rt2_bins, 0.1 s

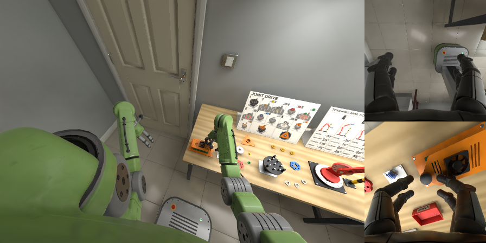R 537 -35 57, 0 0 -100, 35 94 0, 46, tips 18 -31 146, 18 31 146, -18 34 146, -18 -34 146. L 355 394 165, 0 0 -100, 0 -100 0, 126, tips 18 74 147, 18 -74 147, -18 -74 147, -18 74 147. Base. Camera 104 28 801, 58 22 -79, 35 -94 0

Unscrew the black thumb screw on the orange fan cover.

0 128 128 128 128 128 128 171 128 128 128 128 128 128 128 126 128 128 130 128 128 128 128 128 128 128 0 128 128 128 128 128 128 128 128 128 128 128 128 128 128 128
